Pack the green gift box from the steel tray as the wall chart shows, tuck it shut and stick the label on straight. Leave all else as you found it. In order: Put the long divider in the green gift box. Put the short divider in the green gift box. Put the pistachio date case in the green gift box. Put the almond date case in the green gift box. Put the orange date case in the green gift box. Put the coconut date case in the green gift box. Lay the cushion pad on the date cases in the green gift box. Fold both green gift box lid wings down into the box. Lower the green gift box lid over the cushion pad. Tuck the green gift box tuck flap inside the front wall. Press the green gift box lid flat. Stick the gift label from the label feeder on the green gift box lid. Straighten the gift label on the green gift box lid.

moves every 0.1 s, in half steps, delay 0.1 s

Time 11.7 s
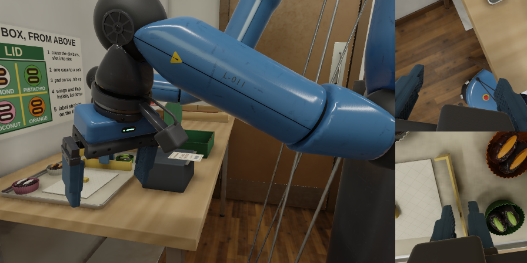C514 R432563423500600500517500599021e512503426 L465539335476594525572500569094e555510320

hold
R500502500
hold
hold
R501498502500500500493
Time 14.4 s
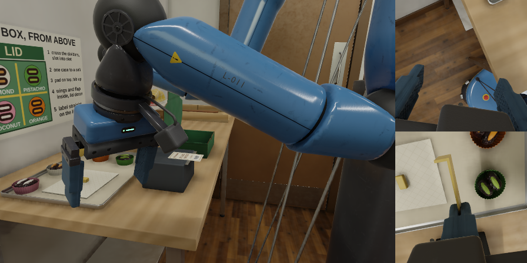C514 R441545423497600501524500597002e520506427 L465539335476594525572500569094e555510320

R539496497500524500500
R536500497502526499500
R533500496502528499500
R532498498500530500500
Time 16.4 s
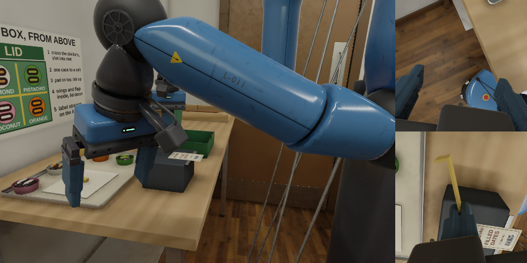C514 R478543424499600503599500512002e554509428 L465539335476594525572500569094e555510320

R530500525499530498500
R528500529500524500500
R525502531500518500500
R523504541500512500500
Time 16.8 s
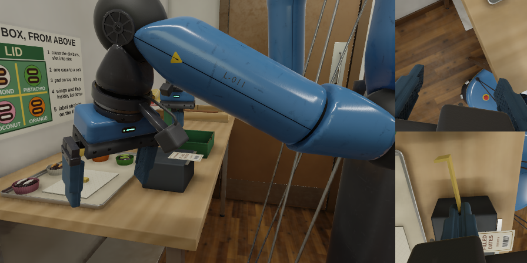C514 R485543429500600502599500490002e561509428 L465539335476594525572500569094e555510320

R520506556500508500500
R517510576500506500500
R516514593498504501500
R514516594500502500500
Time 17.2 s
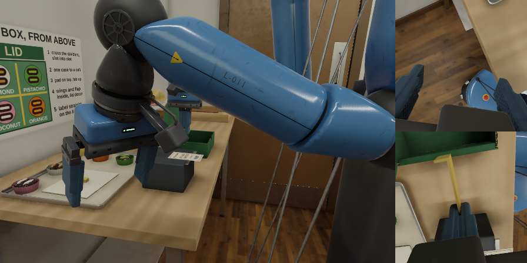C514 R489545442500600500598500482002e564508424 L465539335476594525572500569094e555510320

R512516585502502499500
R509514575
R507512566
R508510558
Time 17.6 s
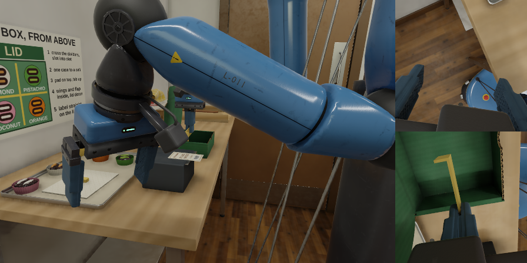C514 R492548461500600499598500480002e558509421 L465539335476594525572500569094e555510320

R506510552
R504510546
R503510539
R502506532
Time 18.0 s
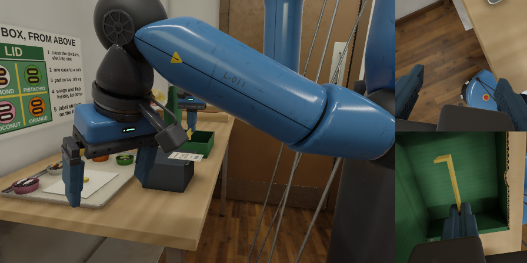C514 R494551472500600500598500480002e553509422 L465539335476594525572500569094e555510320

R503504523
R500502513
hold
R500500500
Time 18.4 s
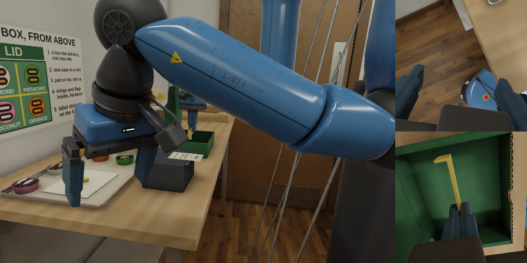C514 R494552478500600500598500480002e550510424 L465539336476594525572500569094e555510320

hold
R500502500
R500508500
R500518500
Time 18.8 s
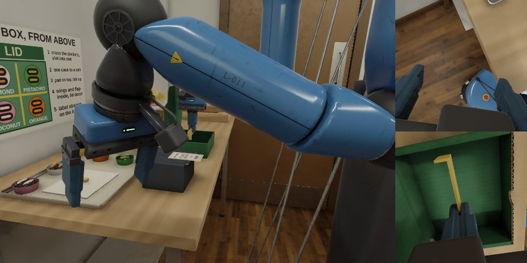C514 R494552478500600500598500480002e551510424 L465539335476594525572500569094e555510320

R498526501
R497530500
R497532500
R497532500
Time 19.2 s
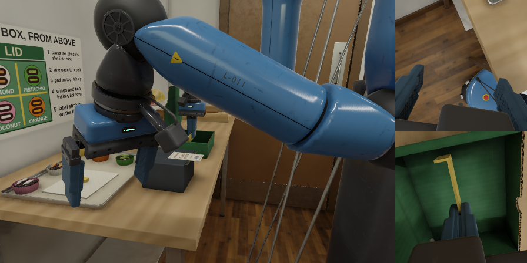C514 R493558478501600500598499480002e551510423 L465539335476594525572500569094e555510320

R498526501
R498520501
R500512500
hold
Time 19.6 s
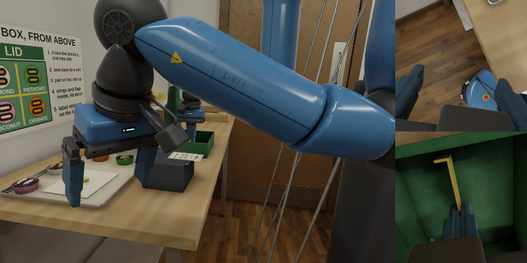C514 R493564478500600500598500480002e551510423 L465539335476594525572500569094e555510320

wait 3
R500500500
R498502501
R500504500
R500504500
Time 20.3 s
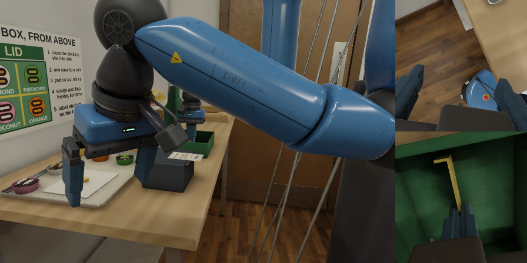C514 R493564478500600500598500480002e551510423 L465539335476594525572500569094e555510320

R500504500
R500504500
R500504500
R502504499
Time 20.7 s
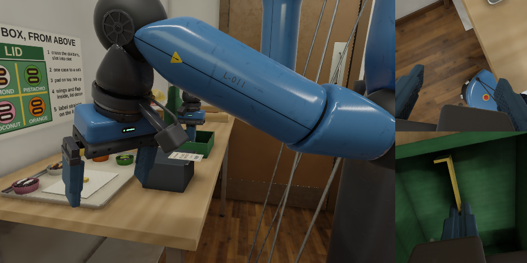C514 R493565478500600500598500480002e551510423 L465539335476594525572500569094e555510320

R502504499
R500500500
hold
hold
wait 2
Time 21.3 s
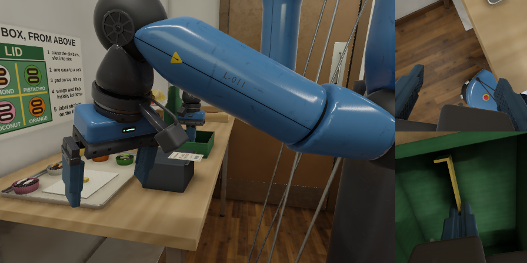C514 R493566478500600500598500480002e551510423 L465539335476594525572500569094e555510320

hold
R500498500500500500514
hold
R500500500
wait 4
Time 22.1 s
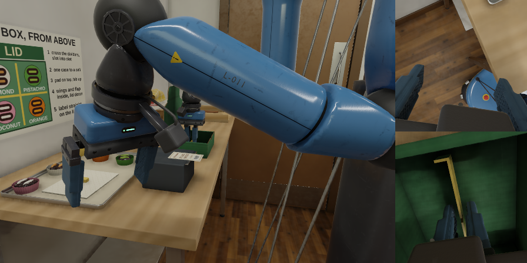C514 R493566478500600500598500480016e551510423 L465539335476594525572500569094e555510320

hold
R500482500
R500464500
R500456497
R502452493
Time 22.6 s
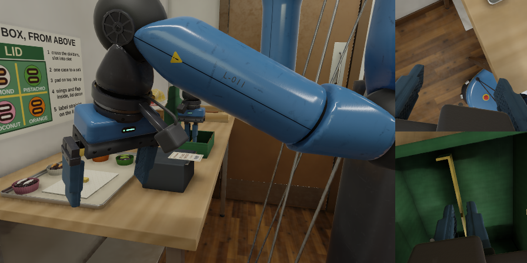C514 R493562478500600500598500480016e551510423 L465539335476594525572500569094e555510320

R501456489
R500466487
R500480490
hold
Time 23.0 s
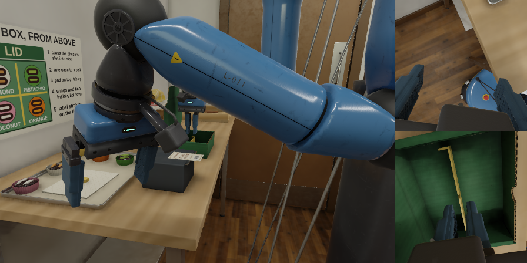C514 R493553476500600500598500480016e551510423 L465539335476594525572500569094e555510320

hold
hold
R500496490
R500492474
